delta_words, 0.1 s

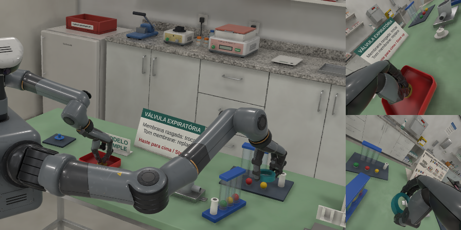R 325 670 1336, 1 100 0, 83 0 56, 49, tips 15 12 123, 26 78 125, 6 78 125, -14 42 57. L -213 832 1696, 0 100 0, -86 0 -51, 1, tips 17 -38 122, 24 -54 124, 6 -58 124, -14 -42 57. Base. Camera 859, 2 35 94, 100 -7 0

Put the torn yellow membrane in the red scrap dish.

R away 1 close 15t504530494i499484497m500485496r500499501 L left 1 down 3 tipaway 0 close 1t501490497i500504499m500508497r500500500 B500500500
